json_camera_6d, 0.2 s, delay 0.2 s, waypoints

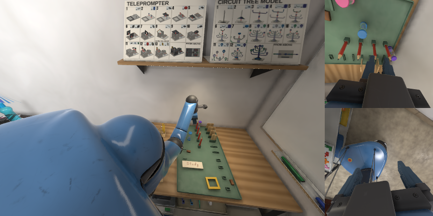R 278 725 294, 0 82 57, 50 50 -71, 94. L 259 104 873, 28 69 67, 9 -71 70, 23. Base. Head 60 35. Camera 1550, 0 -82 -57
{"right": {"position": [0.278, 0.725, 0.294], "rotation": [0.867, -0.285, 0.410, 0.499, 0.497, -0.710], "gripper": 0.094}, "left": {"position": [0.259, 0.104, 0.873], "rotation": [-0.955, 0.134, 0.264, 0.092, -0.713, 0.695], "gripper": 0.023}, "base": [0.000, 0.000, 0.000], "head": [1.048, 0.611]}

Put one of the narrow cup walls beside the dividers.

{"right": {"position": [0.280, 0.726, 0.294], "rotation": [0.867, -0.283, 0.411, 0.499, 0.498, -0.709], "gripper": 0.094}, "left": {"position": [0.261, 0.105, 0.873], "rotation": [-0.959, 0.123, 0.255, 0.095, -0.709, 0.699], "gripper": 0.023}, "base": [0.047, -0.035, 0.000], "head": [1.049, 0.612]}
